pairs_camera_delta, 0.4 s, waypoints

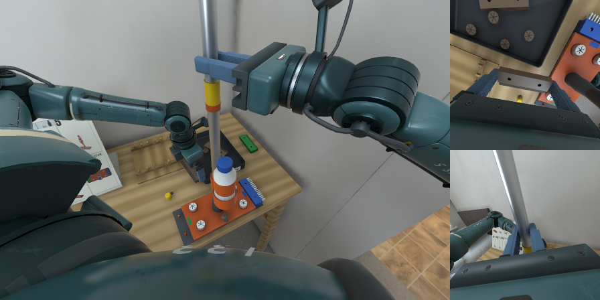R -22 -131 277, -83 -38 41, 56 -60 58, 21. L -105 52 613, 4 63 78, 59 61 -53, 103. Base. Head 32 46. Camera 566, 0 -70 -72

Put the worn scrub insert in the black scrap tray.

R: position x=+0 y=+1 z=+2 rotation rx=-0.2 ry=+0.3 rz=+0.0 grip=-21 | L: position x=+67 y=-53 z=+73 rotation rx=+13.8 ry=+5.4 rz=-16.9 grip=-10 | base forward=+0 left=+0 turn_left=+0.0
